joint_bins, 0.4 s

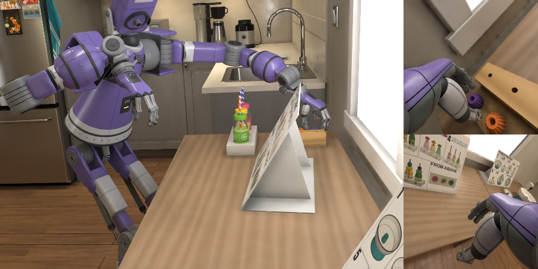R joints 70 79 -21 142 -114 96 -115, 405 -289 227, -1 0 -100, 97 -24 -1, 67, tips 15 6 125, 24 88 126, 7 88 125, -10 40 66. L joints 110 55 -98 71 67 -41 37, 655 384 49, 2 0 -100, -99 -14 -2, 44, tips 15 -18 125, 23 -76 125, 6 -76 125, -10 -40 66. Torso joints 395. Base. Camera 1312 -1229 548, -57 77 -28, 81 58 -6

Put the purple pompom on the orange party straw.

128 128 128 128 128 128 128 178 128 128 128 128 128 128 128 128 128 128 128 128 124 126 128 124 127 132 128 116 128 128 128 128 128 128 128 128 128 128 128 128 128 128 128 128
